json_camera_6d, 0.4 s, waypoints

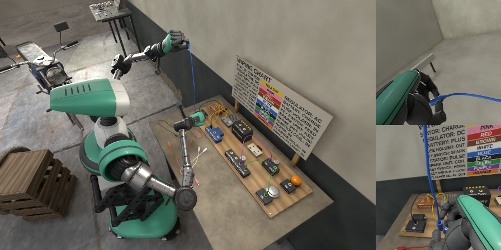R 41 -51 1134, -13 -4 99, 95 -30 11, 11, tips 18 29 106, 18 66 108, 6 44 74, -10 40 66, -21 39 60. L 12 -362 852, 100 -8 -4, 4 6 100, 0, tips 18 -36 106, 19 -56 107, 7 -45 62, -10 -43 56, -22 -42 51. Base. Camera 984, -8 -69 -72
{"right": {"position": [0.041, -0.051, 1.134], "rotation": [-0.288, -0.954, -0.078, 0.949, -0.296, 0.110], "gripper": 0.011, "thumb": [0.018, 0.029, 0.106], "index": [0.018, 0.066, 0.108], "middle": [0.006, 0.044, 0.074], "ring": [-0.010, 0.040, 0.066], "little": [-0.021, 0.039, 0.060]}, "left": {"position": [0.012, -0.362, 0.852], "rotation": [0.079, 0.995, -0.068, 0.044, 0.064, 0.997], "gripper": 0.000, "thumb": [0.018, -0.036, 0.106], "index": [0.019, -0.056, 0.107], "middle": [0.007, -0.045, 0.062], "ring": [-0.010, -0.043, 0.056], "little": [-0.022, -0.042, 0.051]}, "base": [0.000, 0.000, 0.000]}

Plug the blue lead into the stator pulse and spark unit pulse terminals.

{"right": {"position": [0.043, -0.052, 1.132], "rotation": [-0.289, -0.954, -0.081, 0.949, -0.297, 0.110], "gripper": 0.004, "thumb": [0.018, 0.034, 0.106], "index": [0.018, 0.061, 0.108], "middle": [0.006, 0.044, 0.074], "ring": [-0.010, 0.040, 0.067], "little": [-0.021, 0.039, 0.060]}, "left": {"position": [0.012, -0.362, 0.852], "rotation": [0.079, 0.995, -0.068, 0.044, 0.065, 0.997], "gripper": 0.000, "thumb": [0.019, -0.050, 0.099], "index": [0.023, -0.040, 0.093], "middle": [0.007, -0.045, 0.062], "ring": [-0.010, -0.043, 0.056], "little": [-0.021, -0.042, 0.051]}, "base": [0.000, 0.000, 0.000]}
